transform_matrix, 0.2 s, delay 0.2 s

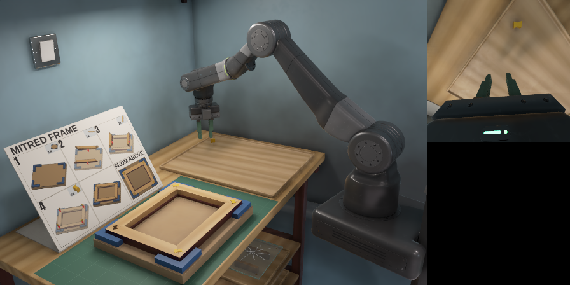R 729 18 905, 0 0 -100, -49 -87 0, 32. Base. Camera -390 1015 1470, 68 -63 -37, -69 -72 -3
matrix: 0.870 -0.493 -0.004 0.729 -0.493 -0.870 -0.001 0.018 -0.003 0.003 -1.000 0.905; gripper: 0.032
base: 0.000 0.000 0.000

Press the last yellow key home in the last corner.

matrix: 0.870 -0.494 -0.002 0.782 -0.494 -0.870 -0.004 -0.061 0.000 0.004 -1.000 0.898
